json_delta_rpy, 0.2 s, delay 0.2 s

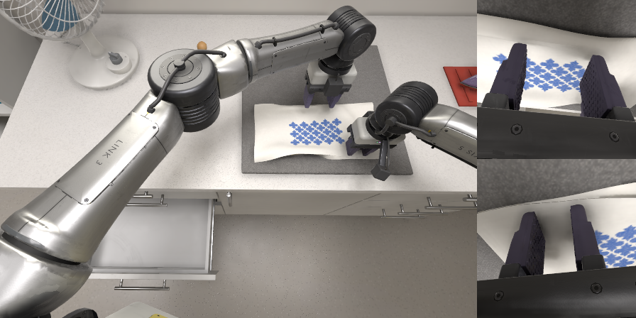R 533 -194 936, 0 0 -100, -31 95 0, 28. L 616 -66 972, -15 -4 -99, 32 -95 0, 52. Base. Camera 213 18 1461, 34 12 -93, 32 -95 0

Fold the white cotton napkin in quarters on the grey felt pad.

{"right": {"position": {"x": -8.2, "y": 22.6, "z": 17.0}, "rotation": {"roll": 1.2, "pitch": -3.9, "yaw": 0.0}, "grip": 0.55}, "left": {"position": {"x": -1.7, "y": -1.0, "z": -9.4}}}
